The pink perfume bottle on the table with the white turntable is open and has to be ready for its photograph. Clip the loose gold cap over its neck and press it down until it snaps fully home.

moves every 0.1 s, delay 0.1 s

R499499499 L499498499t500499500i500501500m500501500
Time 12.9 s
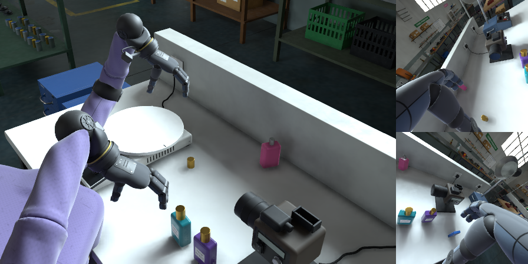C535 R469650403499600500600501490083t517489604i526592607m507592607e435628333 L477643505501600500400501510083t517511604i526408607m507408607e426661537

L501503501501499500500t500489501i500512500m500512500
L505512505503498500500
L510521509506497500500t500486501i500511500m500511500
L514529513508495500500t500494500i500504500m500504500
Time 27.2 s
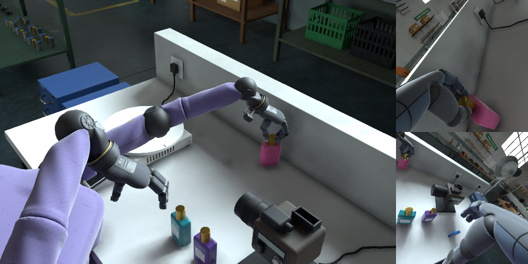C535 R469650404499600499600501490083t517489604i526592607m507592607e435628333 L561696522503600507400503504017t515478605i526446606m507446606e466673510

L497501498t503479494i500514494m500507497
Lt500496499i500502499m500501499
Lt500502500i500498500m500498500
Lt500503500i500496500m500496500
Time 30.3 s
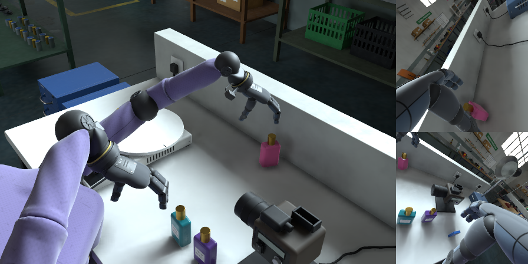C535 R469650403499600499600501490083t517489604i526592607m507592607e435627333 L545669510504600507400503504083t517511604i526408607m507408607e456663517

hold
hold
hold
hold
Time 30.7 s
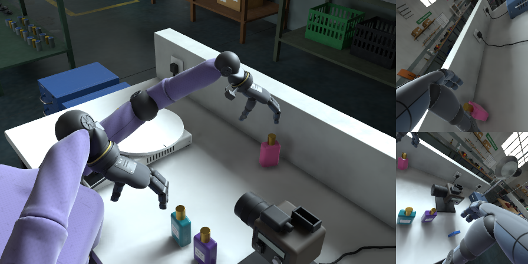C535 R469650403499600499599501490083t517489604i526592607m507592607e435627333 L545669510504600507400503504083t517511604i526408607m507408607e456663517

hold
hold
hold
hold
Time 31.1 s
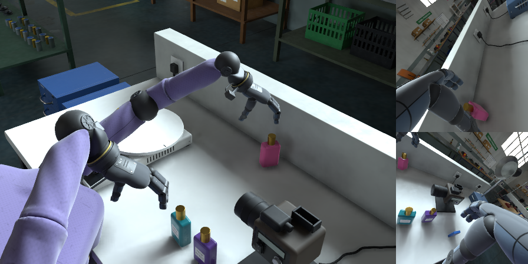C535 R469650403499600500599501490083t517489604i526592607m507592607e435627333 L545669510504600507400503504083t517511604i526408607m507408607e456663517

done
